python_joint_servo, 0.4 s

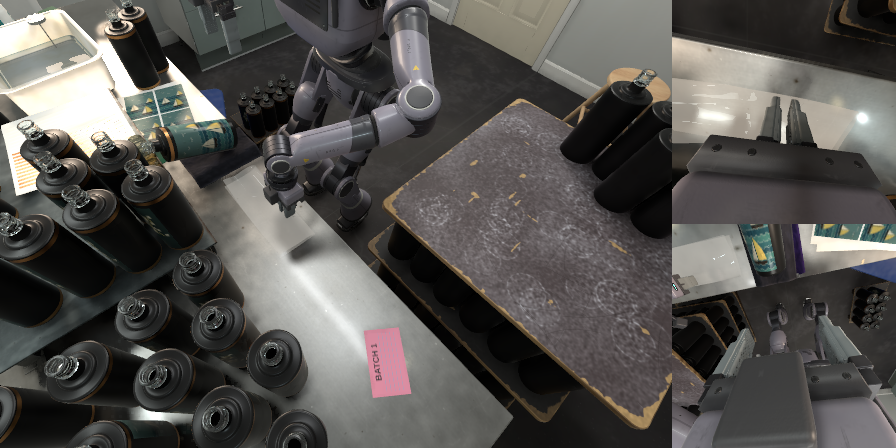R joints 118 0 -97 78 -62 89 -104, 401 47 299, 0 0 -100, 0 -100 0, 94. L joints 62 54 -76 85 77 -78 29, 474 348 14, 0 -5 -100, 1 100 -5, 13. Torso joints 335. Camera 692 775 705, -35 -39 -85, -76 65 2
right.servo_j([2.053, -0.008, -1.693, 1.354, -1.074, 1.560, -1.811])
right.gripper.move(0.094)
left.servo_j([1.079, 0.946, -1.324, 1.476, 1.347, -1.366, 0.502])
left.gripper.move(0.013)
torso.move(0.335)

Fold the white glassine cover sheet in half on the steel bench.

right.servo_j([2.052, -0.011, -1.694, 1.349, -1.074, 1.562, -1.813])
left.servo_j([1.073, 0.924, -1.328, 1.480, 1.332, -1.363, 0.528])
left.gripper.move(0.032)
